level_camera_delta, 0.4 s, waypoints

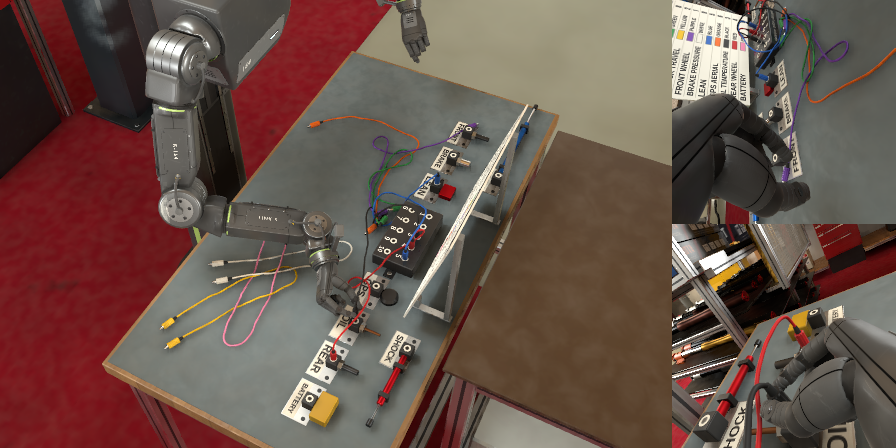R -1 1317 823, 76 35 -55, -58 0 -81, 3, tips 13 27 104, 13 49 105, 6 37 57, -8 35 50, -18 34 46. L 176 1237 1556, 34 94 -4, 10 0 99, 12, tips 12 -22 105, 13 -57 105, 5 -37 62, -8 -34 55, -18 -33 50. Base. Camera 1381, -2 78 63, 100 3 0

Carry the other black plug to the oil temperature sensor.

R502508501500500500497t500504499i500497499m500500500r500500500l501499500 L500500500500500500501t500500500i499499500m500500500r500500500l500500500 B500500500
